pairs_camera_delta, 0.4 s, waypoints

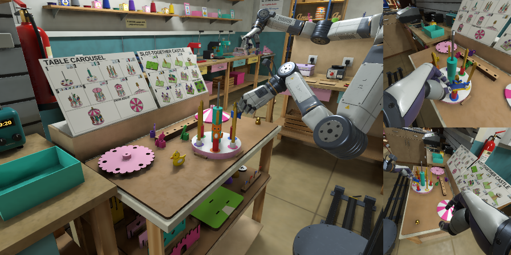R 328 -404 1231, 12 99 3, -93 13 -34, 21, tips 15 22 124, 15 72 125, 6 43 74, -10 41 66, -21 39 59. L 204 -69 934, -30 57 76, 84 -21 49, 0, tips 16 -42 124, 17 -55 125, 6 -45 63, -10 -43 55, -22 -42 50. Base. Camera 471, 0 -92 -39

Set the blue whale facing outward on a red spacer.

R: position x=+0 y=+0 z=+0 grip=-1 thumb thumb_x=+0 thumb_y=+0 thumb_z=+0 index index_x=+0 index_y=+0 index_z=+0 middle middle_x=+0 middle_y=+0 middle_z=+0 ring ring_x=+0 ring_y=+0 ring_z=+0 little little_x=+0 little_y=+0 little_z=+0 | L: position x=+1 y=+39 z=+16 rotation rx=+0.1 ry=+0.0 rz=+0.0 grip=+1 thumb thumb_x=+3 thumb_y=-13 thumb_z=-5 index index_x=+1 index_y=+14 index_z=-5 middle middle_x=+0 middle_y=+0 middle_z=+0 ring ring_x=+0 ring_y=+1 ring_z=+0 little little_x=+0 little_y=+0 little_z=+0 | base forward=+0 left=+0 turn_left=+0.0
